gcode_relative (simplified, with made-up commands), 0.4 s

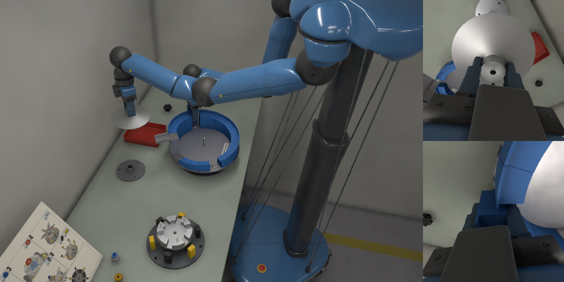R 425 -232 126, 0 -1 -100, -31 95 -1, 39. L 662 -42 307, 0 0 -100, 40 -92 0, 40. Base. Camera 398 1058 1159, -3 -73 -68, -100 3 2

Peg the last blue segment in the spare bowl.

T1 G91 G1 X-5.2 Y17.9 Z-4.6 A0.0 B0.0 C0.0 S1.1
T2 G91 G1 X0.0 Y0.0 Z0.0 A0.0 B0.0 C0.0 S0.0
